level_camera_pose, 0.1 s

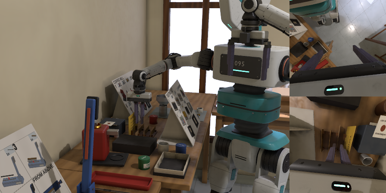R -27 586 1851, 0 100 0, -97 0 26, 18. L 389 225 1307, 0 100 0, 71 0 -70, 128. Base. Camera 1457, 0 23 97, 100 -1 0
R493647713500600500403500526018 L597556577500600500571500430128 B500500500

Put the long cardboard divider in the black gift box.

R494648713
